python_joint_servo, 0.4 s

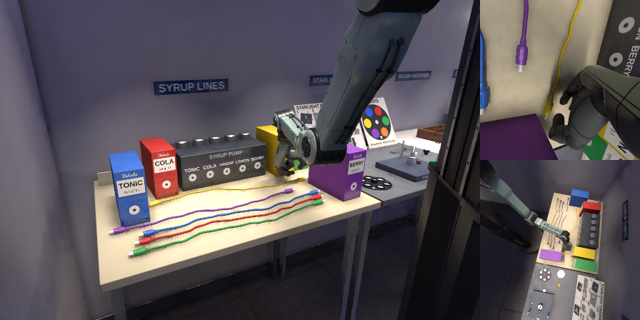R joints 66 26 71 -13 -76 -75, 249 -605 902, -63 -41 -65, 75 -14 -64, 10, tips 22 36 129, 23 77 130, 8 52 87, -13 48 79. Torso joints 767. Base. Camera 193 595 1364, 24 -91 -33, -97 -25 -1
arm.servo_j([1.154, 0.459, 1.235, -0.225, -1.323, -1.302])
arm.gripper.move(0.010)
arm.move_thumb(0.022, 0.036, 0.129)
arm.move_index(0.023, 0.077, 0.130)
arm.move_middle(0.008, 0.052, 0.087)
arm.move_ring(-0.013, 0.048, 0.079)
torso.move(0.767)
base.move(0.000, 0.000, 0.000)

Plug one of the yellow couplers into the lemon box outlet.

arm.servo_j([1.238, 0.338, 1.396, -0.060, -1.135, -1.080])
arm.gripper.move(0.013)
arm.move_thumb(0.022, 0.033, 0.129)
arm.move_index(0.023, 0.079, 0.131)
arm.move_middle(0.008, 0.052, 0.089)
arm.move_ring(-0.014, 0.049, 0.080)
